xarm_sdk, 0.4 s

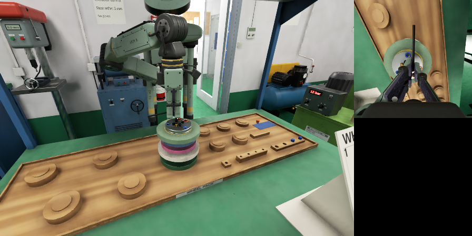R 686 -4 190, 0 0 -100, -100 -3 0, 4. Base. Camera 1175 -23 418, -89 6 -45, 7 100 -1
arm.set_servo_cartesian([685.6, -4.2, 189.8, 179.9, -0.2, -88.2])
arm.set_gripper_position(27)
base.move(0.0, 0.0, 0.0)

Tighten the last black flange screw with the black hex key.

arm.set_servo_cartesian([685.8, -4.1, 196.9, 179.9, -0.3, -88.2])
arm.set_gripper_position(0)
